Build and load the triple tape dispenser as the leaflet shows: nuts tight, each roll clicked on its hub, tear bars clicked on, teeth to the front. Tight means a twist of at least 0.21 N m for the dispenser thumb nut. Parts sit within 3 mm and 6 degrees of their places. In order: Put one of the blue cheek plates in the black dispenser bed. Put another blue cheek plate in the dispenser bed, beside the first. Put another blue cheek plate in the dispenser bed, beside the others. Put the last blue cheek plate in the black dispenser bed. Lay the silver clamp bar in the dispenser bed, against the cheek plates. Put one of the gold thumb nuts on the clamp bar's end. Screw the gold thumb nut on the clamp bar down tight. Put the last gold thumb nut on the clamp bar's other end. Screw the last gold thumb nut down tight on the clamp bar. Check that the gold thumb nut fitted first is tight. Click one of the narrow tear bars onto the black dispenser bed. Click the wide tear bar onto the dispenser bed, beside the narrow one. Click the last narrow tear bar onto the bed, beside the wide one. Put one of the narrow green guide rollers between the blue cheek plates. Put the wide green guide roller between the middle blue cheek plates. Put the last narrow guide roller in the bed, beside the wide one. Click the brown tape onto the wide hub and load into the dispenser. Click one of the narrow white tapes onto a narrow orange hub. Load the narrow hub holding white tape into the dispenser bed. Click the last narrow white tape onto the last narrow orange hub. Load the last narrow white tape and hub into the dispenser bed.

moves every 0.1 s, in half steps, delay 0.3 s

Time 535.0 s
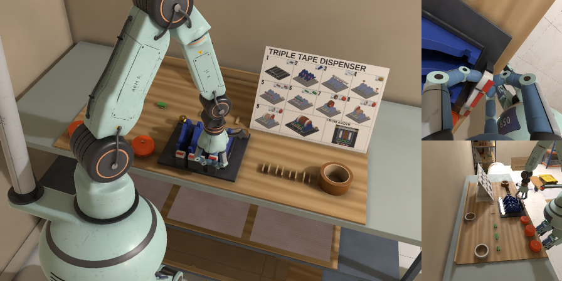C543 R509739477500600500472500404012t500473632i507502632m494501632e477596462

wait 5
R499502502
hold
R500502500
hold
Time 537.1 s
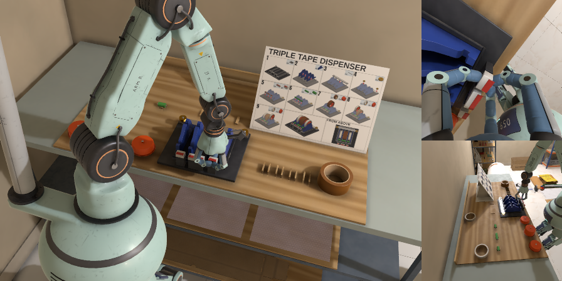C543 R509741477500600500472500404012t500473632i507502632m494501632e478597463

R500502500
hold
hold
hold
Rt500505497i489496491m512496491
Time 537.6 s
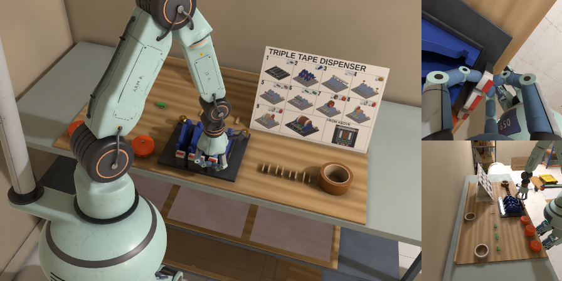C543 R509741477500600500472500404012t500473632i507502632m494501632e479597463

R500502500i488495491
R500504500
R500506500
R500506500
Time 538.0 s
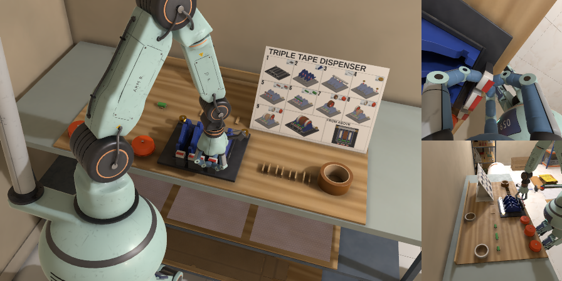C543 R509741477500600500472500404011t500473632i507502632m494501632e479598463

R500504500
R500504500
R500504500
R500504500
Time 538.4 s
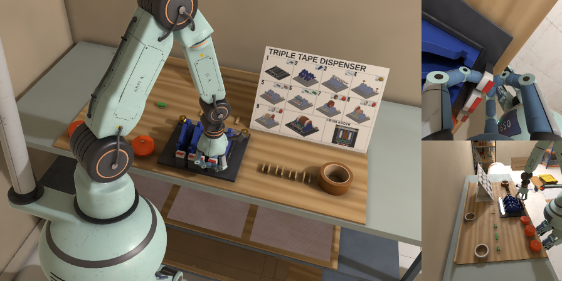C543 R509742477500600500472500404010t500473631i506501631m495501631e480598464

hold
R500506500
hold
R500504500
hold
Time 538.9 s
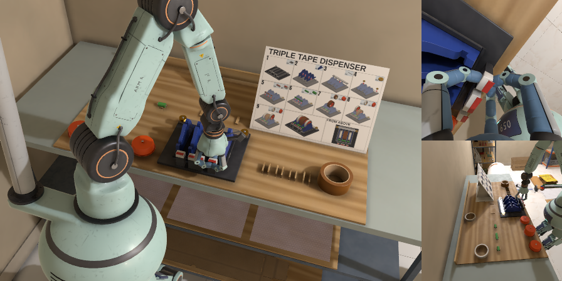C543 R509742477500600501472501404010t500473631i506501631m495501631e480598464

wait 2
R500500500
R502500501
R502498501
hold
R500498500
hold
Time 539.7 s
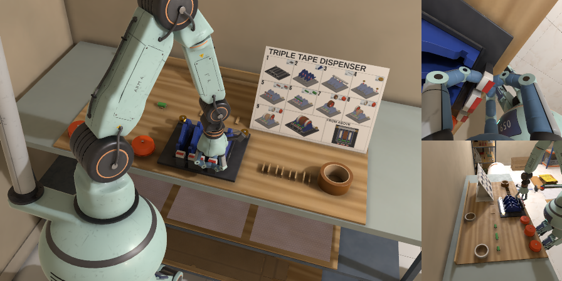C543 R509742477500600501472500404009t500473631i505501631m495501631e480598464

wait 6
R500496500
hold
hold
hold
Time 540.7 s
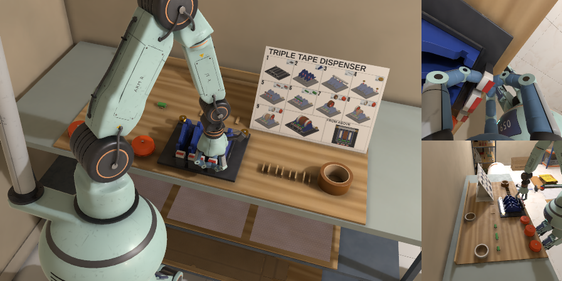C543 R509742477500600500472500404010t500473631i505501631m494501631e480598464

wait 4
R500494500t500504499i490496492m511496492
R500488500t500503499i491497493m510496493
R500486500m510497493
R500486500t500503499i492497494m509497494
R502486501
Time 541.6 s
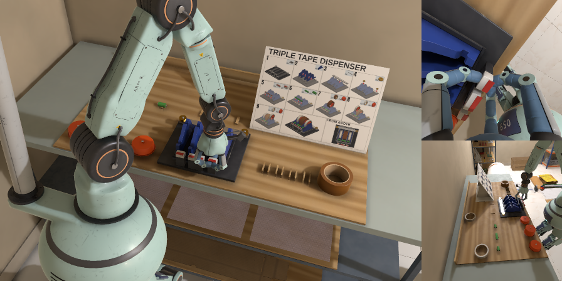C543 R509741477500600500472500404010t500473631i505501631m494501631e479598463

R500488500
R500488500
R500488500t500503499
R500496500
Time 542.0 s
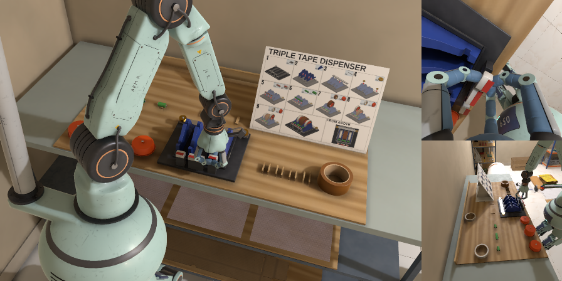C543 R509738477500600500472500404010t500473632i506501631m494501631e476596462

R500504500
R500508500
R499508502
R500508500
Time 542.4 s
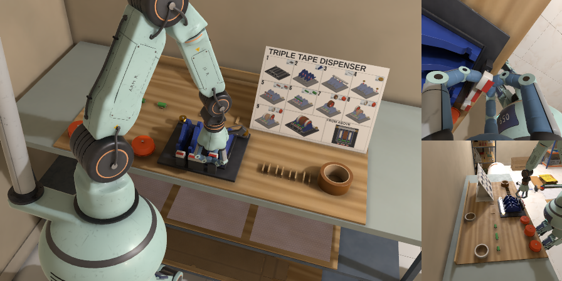C543 R509736477500600500472500404010t500473632i506501631m494501631e475594461

R500508500
R500508500
R500508500i493498495
hold
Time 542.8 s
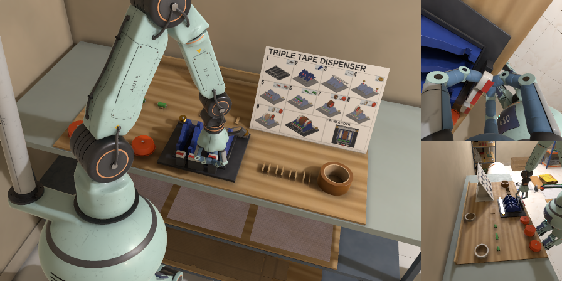C543 R509738477500600500472500404010t500473632i506501631m494501631e476595462

Rt500502499
hold
hold
hold
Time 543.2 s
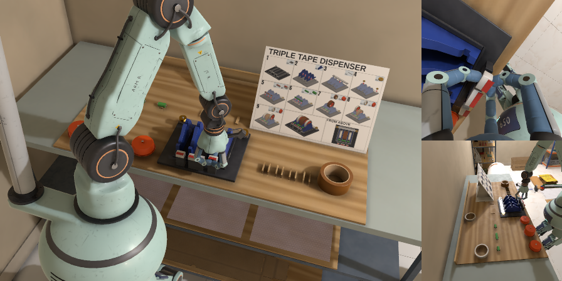C543 R509739477500600500472500404010t500472632i506501631m495501631e477596462

hold
R501502498
hold
R500502500
hold
R500502500
R500502500
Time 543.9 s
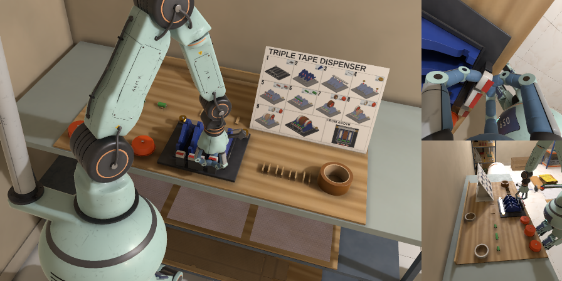C543 R509739477500600500472500404010t500472632i506501631m495501631e478597462

R500502500
R500502500
R500502500
R500502500
R500502500
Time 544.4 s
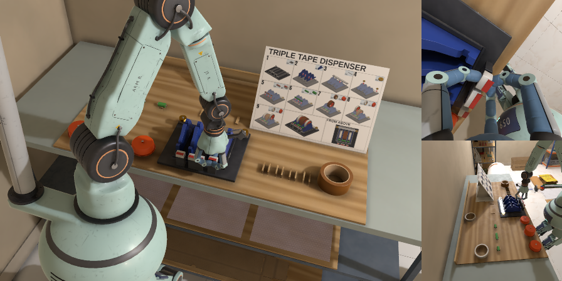C543 R509740477500600500472500404010t500472632i506501631m495501631e478597463

R500502500
hold
R500502500
hold
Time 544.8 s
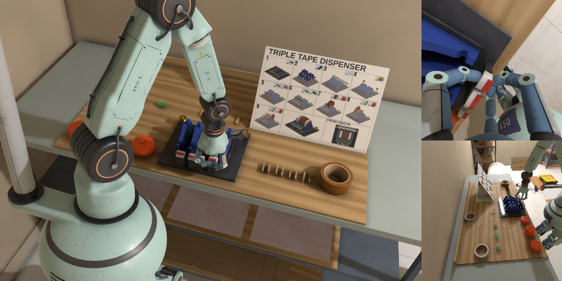C543 R509740477500600500472500404010t500472632i506501631m495501631e478597463

R500502500
Rt500503499
hold
hold
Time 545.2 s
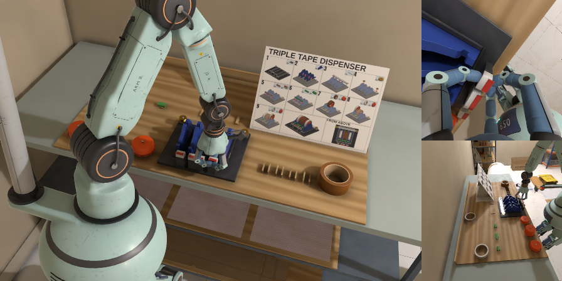C543 R509741477500600500472500404010t500472632i506501631m495501631e479597463

R500502500t500504498i491497493m510497493
R500504500
R500506500
R500506500
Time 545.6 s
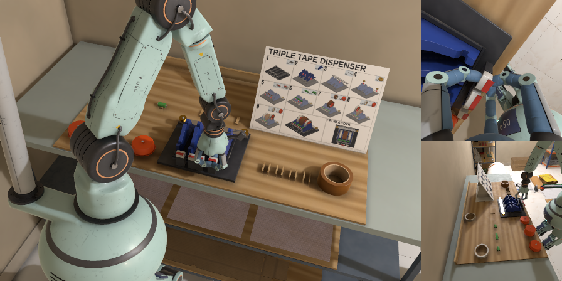C543 R509741477500600500472500404010t500472632i506501631m495501631e479597463

R500506500
R500508500
hold
R500506500
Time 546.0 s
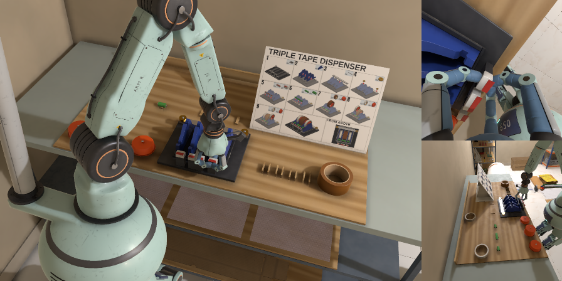C543 R509742477500600500472500404010t500473631i506501631m495501631e479598464

hold
hold
hold
R500508500
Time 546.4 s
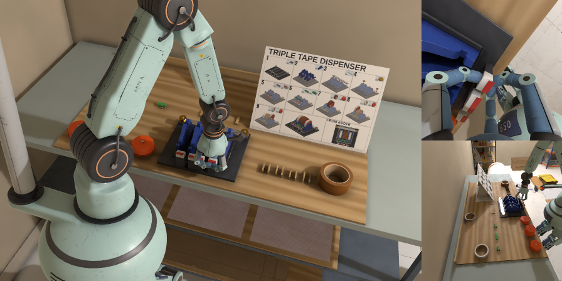C543 R508742477500600501472501404010t500473631i506501630m495500630e480598464

hold
R502506501
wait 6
R500508500
hold
hold
R500502500
R500504500
R502504501
R502502501
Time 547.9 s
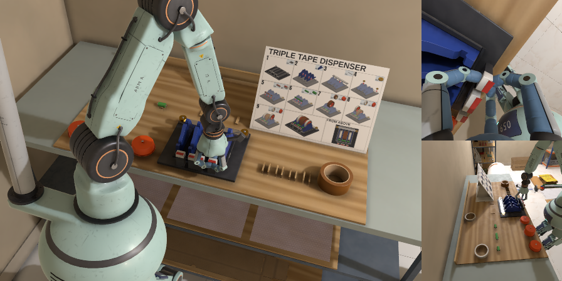C543 R508742477500600501472501404010t500473631i506501630m495500630e480598464

hold
hold
hold
hold
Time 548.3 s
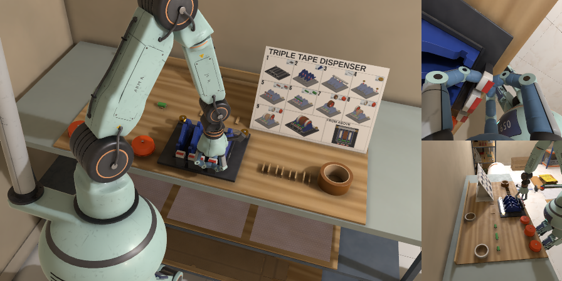C543 R509742477500600501472500404010t500473631i506501630m495501630e480598464

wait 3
R500498500m509497494
R500492500t500503500i491497495
R500488500i492497495
R500488500m508497495
R500488500i492498495
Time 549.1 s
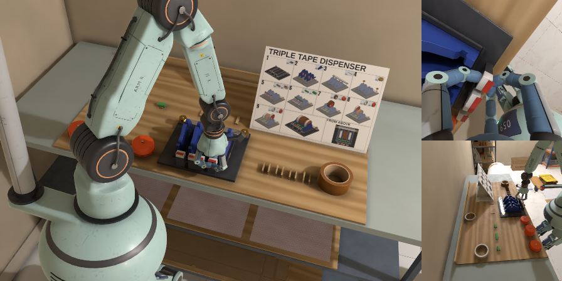C543 R509742477500600501472500404010t500473631i506501631m495501631e480598464

R502488501
R502488501t500503498m508498494
R500488500
R500486500
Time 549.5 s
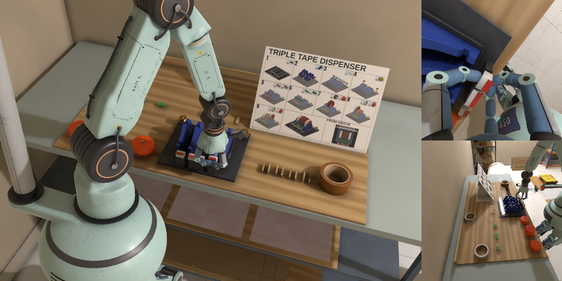C543 R509739477500600500472500404010t500472632i506501631m495501631e478596462

R500488500
R500496500
R500504500
R500508500
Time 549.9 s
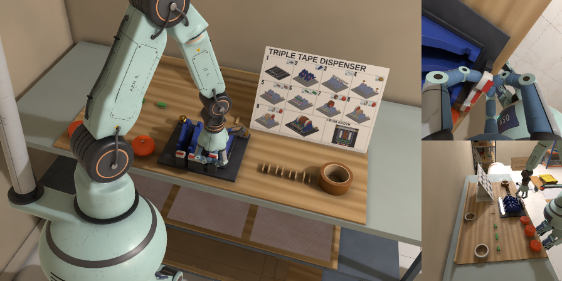C543 R509736477500600500472500404010t500472632i506501631m495501631e475595461

R500508500
R499508497
R499508497
R498506499
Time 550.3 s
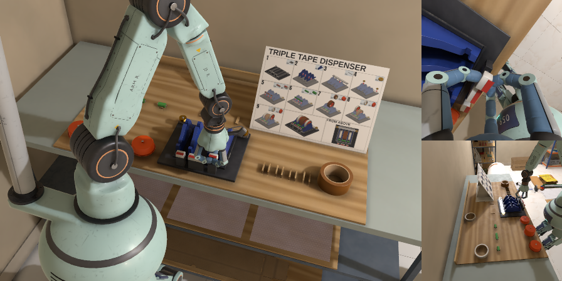C543 R509737477500600500472500404010t500472632i506501631m495501631e476595461

R500506500
R500504500
hold
hold
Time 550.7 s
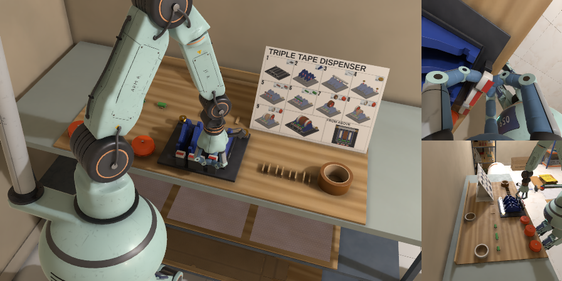C543 R508738477500600500472500404010t500472632i506501631m495501631e477596462

hold
hold
hold
R500502500
R501502503
R501502503
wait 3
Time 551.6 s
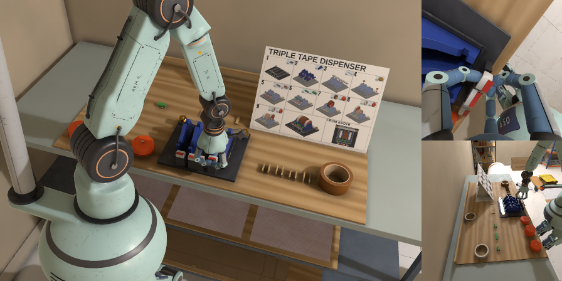C543 R509739477500600500472500404010t500472632i506501631m495501631e477596462

hold
R500502500
hold
R500502500
hold
R500502500
hold
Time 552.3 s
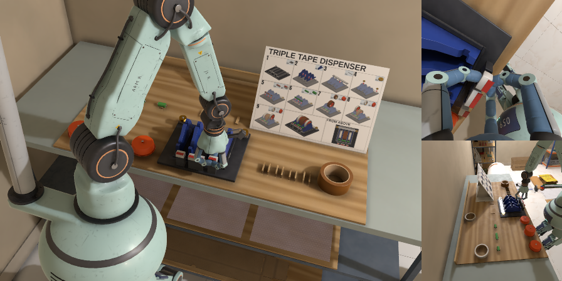C543 R509740477500600500472500404010t500472632i506501631m495501631e478597463

R500502500
hold
R500502500
R500502500
R500502500
R500502500
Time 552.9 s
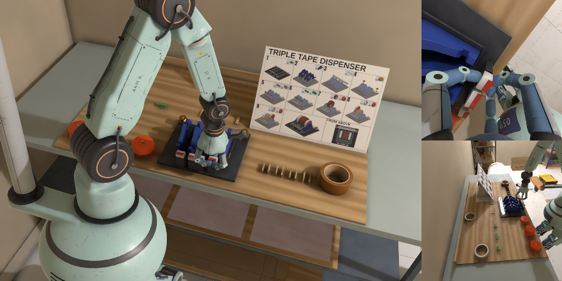C543 R509740477500600500472500404010t500472632i506501631m495501631e478597463

R498502499
R500502500
R500502500
R500502500
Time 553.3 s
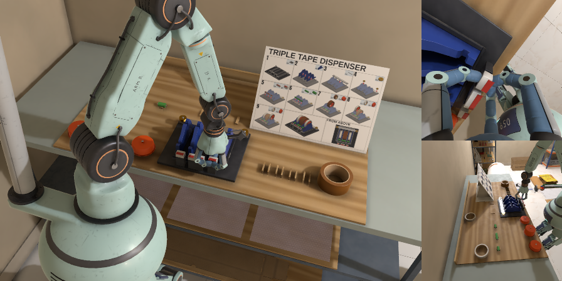C543 R509741477500600500472500404010t500472632i506501631m495501631e478597463

hold
R500502500
hold
hold
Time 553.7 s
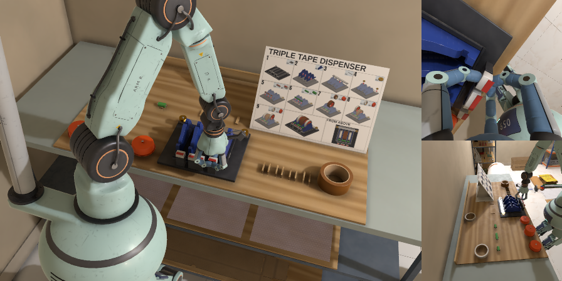C543 R509741477500600500472500404010t500472632i506501631m495501631e479597463

Rt500502499
hold
Rt500501499i496499497m504499497
Rt500501500i499500500m501500500
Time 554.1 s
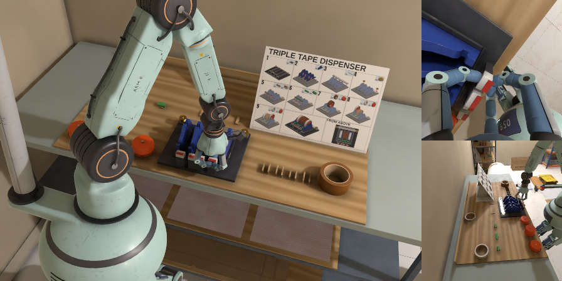C543 R509741477500600500472500404010t500472632i506501631m495501631e479598463

Rt500498503i502501500m498501500
Rt500497506i504502500m497502500
Rt500491512i514508500m487508500
Rt500489512i520513501m480513501
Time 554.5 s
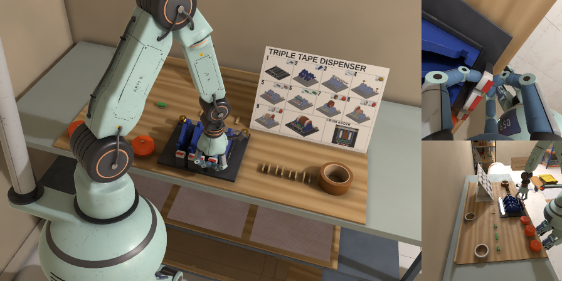C543 R509741477500600500472500404012t500472632i506502631m494501632e479598463

Rt500493505m482512501
Rt500499497
Rt500502493m495504500
Rt500507489
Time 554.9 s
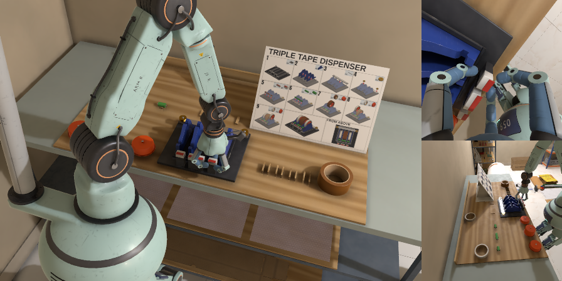C543 R509741477500600500472500404040t500462645i520510632m480510632e479598463

Rt500505492i501501500
Rt500504495
hold
hold
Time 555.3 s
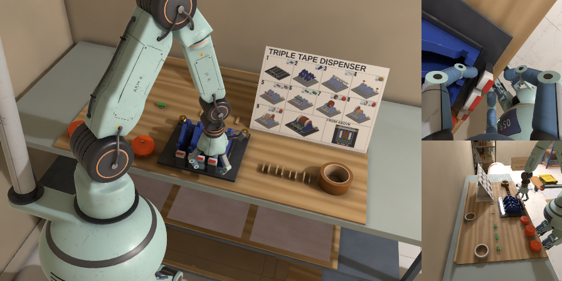C543 R509741477500600500472500404049t500466636i527515632m473515632e479598463

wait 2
R500492500
R500482500
R500474500
R500468500
R500464500
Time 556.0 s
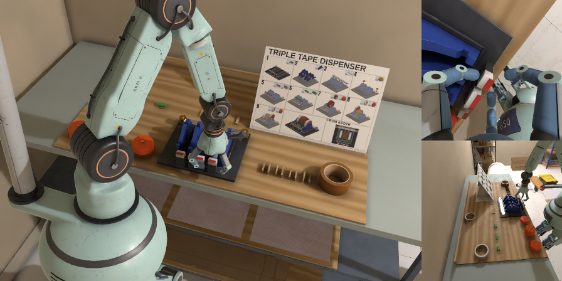C543 R509740477500600500472500404048t500468633i528516633m473516632e478597463

R500464500
R500466500
R500468500
R500474500
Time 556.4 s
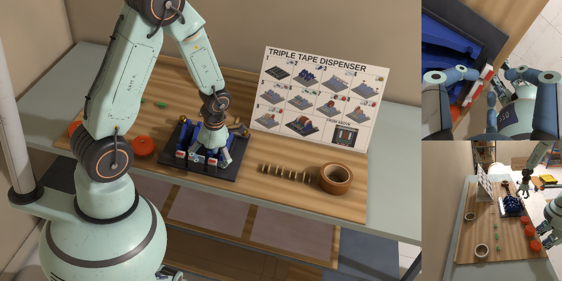C543 R509733477500600501472501404048t500468633i528516633m473516632e473593459

R500482500
hold
hold
hold
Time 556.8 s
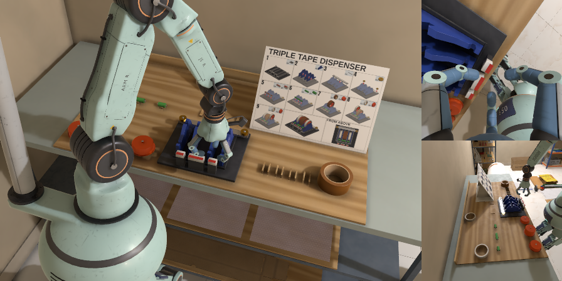C543 R508726477500600500472500404048t500468633i528516633m473516632e468590456

Rt500498502i502501502m498501502
Rt500488509i511506510m489507510
Rt500470515i526516515m473516515
Rt500459512i535521512m464521512
Rt500467505i531518505m468518505
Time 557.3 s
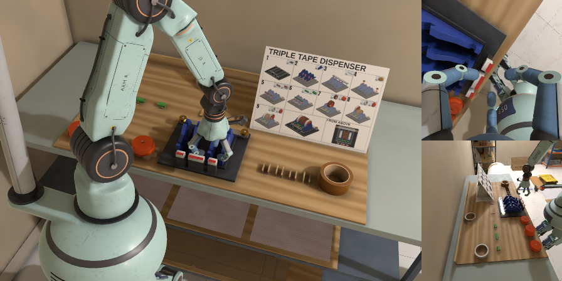C543 R508726477500600500472500404050t500467634i529516634m472516633e467590455

Rt500478499i520512499m480512499
R500498500
Rt500495499
hold
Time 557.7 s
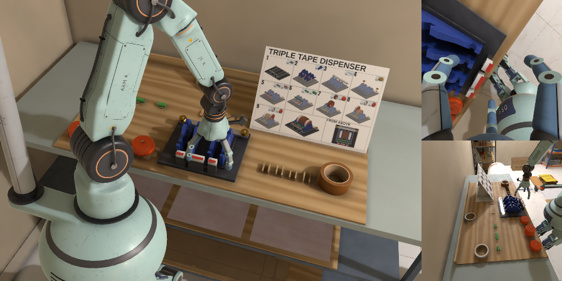C543 R509726477500600500472500404135t500426648i565538648m434538648e467590455

Ri501500500
R499502502t500512500i489493500m511494500
R499506502i489493500
R501510503500502500500t500511500i490494500m510494500
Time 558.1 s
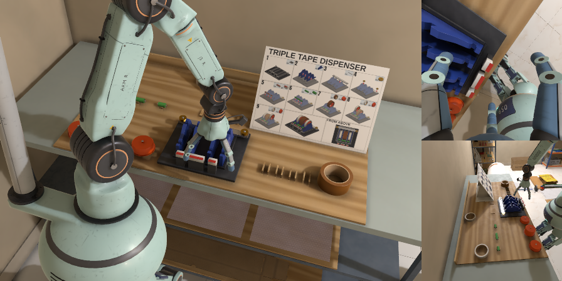C543 R509726477500600500472500404142t500418647i570541646m429541646e467590455

R501514503t500507499i491495499m509494499
R501514503t500506500i490494500m510494500
R501514503t500505500i490494500m510494500
R501514503498500499500t500506500i489494500m511494500
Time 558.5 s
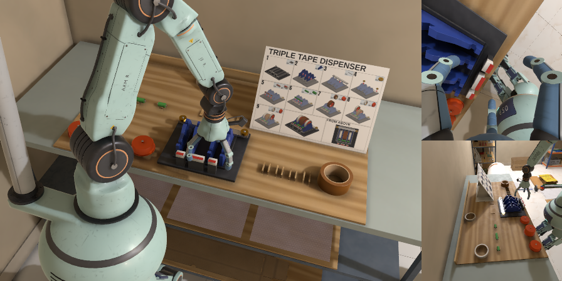C543 R509727477500600500472500404122t500431647i559534647m441535647e468590456

R502514501t500507500i489494500m510494500
R502514501t500508500i490494500m510494500
R500514500t500509500i490494500m510494500
R500514500t500509500i490494500m510494500
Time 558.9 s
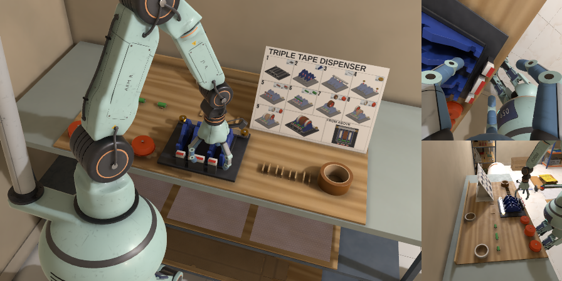C543 R509730478500600500471499404098t500438647i547527647m453527647e470592458

R500512500t500509500i490494500m510494500
R500512500t500509500i491495500m509495500
R498514499t500511500i496497500m504497500
R500516500t500512500i496498500m504498500
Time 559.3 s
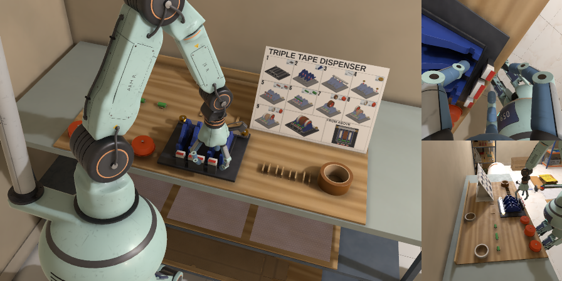C543 R509734478500600499472499404073t500449647i535520647m464521647e473593460

R500516500t500512500i498499500
R500512500t500502499i494497499m506497499
R500508500t500504500i499500500m501499500
R500504500t500503499i496498499m504498499
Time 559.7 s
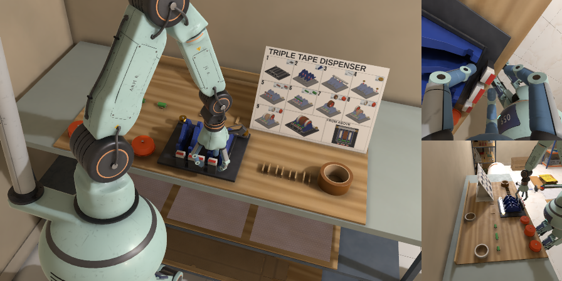C543 R509737478500600499471499404054t500462647i529517647m471517647e475595461

Rt500504500i502501500m498501500
hold
hold
hold
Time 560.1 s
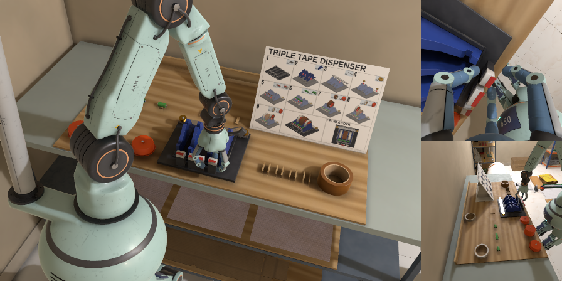C543 R509738478500600499471500404046t500467646i526515646m474515646e477596462

hold
R500502500
R499502497
R499502497
R498502499
hold
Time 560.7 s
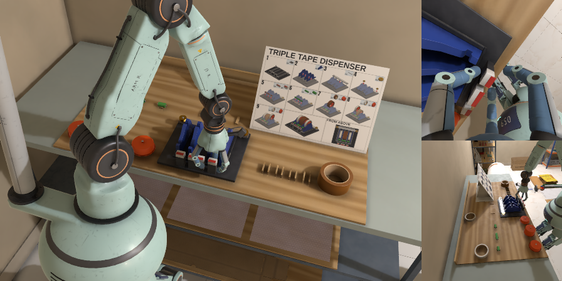C543 R509738478500600500471500404048t500468646i528516646m472516646e477596463

hold
hold
hold
hold
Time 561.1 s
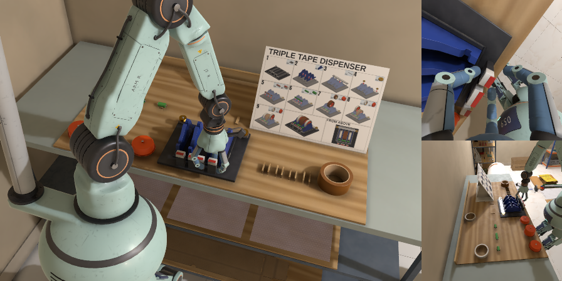C543 R509739477500600500471500404048t500468646i528516646m472516646e477596463

R500502500
Rt500504500i497498500m503498500
hold
Rt500504500i497498500m503498500
Rt500504500i497498500m503498500
Rt500504500i497498500m503498500
Rt500504500i497498500m503498500
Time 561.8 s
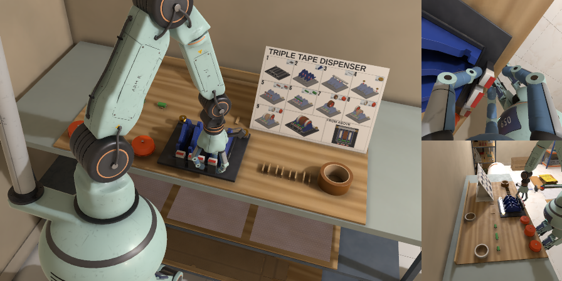C543 R509739477500600500471500404042t500472646i525515646m474515646e477596463

Rt500502500i496498500m503498500
Rt500499500m503498500
Ri496498501m503498501
Rm504498501
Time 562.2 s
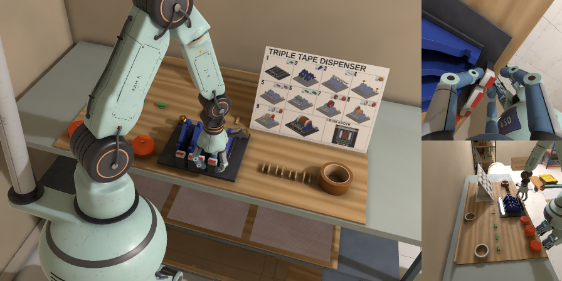C543 R509739477500600500471500404035t500475647i522513646m478513646e477596463

Ri496498500m504498500
Ri495497500m505497500
Ri495497500m505497500
Ri495497500m505497500
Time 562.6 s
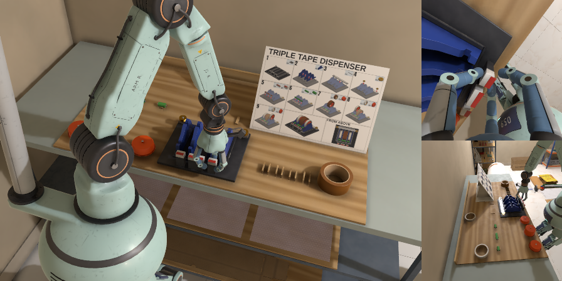C543 R508739477500600500471500404030t500474647i519511647m481511647e477596463

Ri495497500m505497500
Ri495497500m505497500
Ri495497500m505497500
Ri495497499m505497499
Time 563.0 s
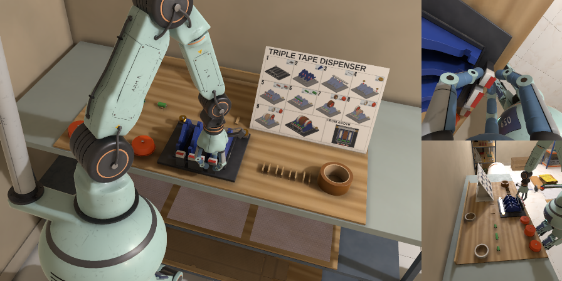C543 R509739477500600500471500404022t500474647i513508647m487508647e477596463

Ri495497499m506497499
Rt500501500i498499499m502499499
Rt500505499i495497497m505497497
Rt500508497i491495494m509495494
